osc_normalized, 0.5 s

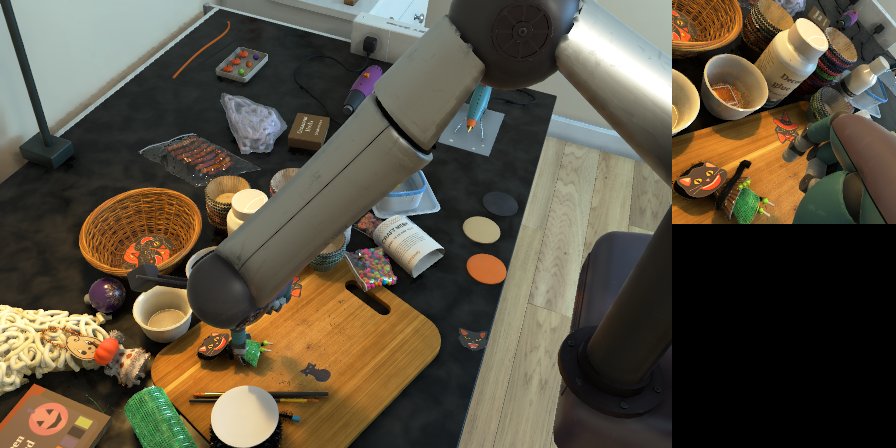R -3 552 106, 0 0 -100, 97 24 0, 45, tips 15 5 125, 16 88 126, 6 43 75, -10 40 66, -21 39 60. Camera -440 291 793, 67 23 -70, 38 -92 6

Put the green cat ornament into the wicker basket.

[0.017, -0.016, -0.264, -0.001, -0.001, -0.028, 0.05, 0.000, 0.000, 0.000, 0.000, 0.000, 0.000, 0.000, 0.000, 0.000, 0.000, 0.000, 0.000, 0.000, 0.000, 0.000]
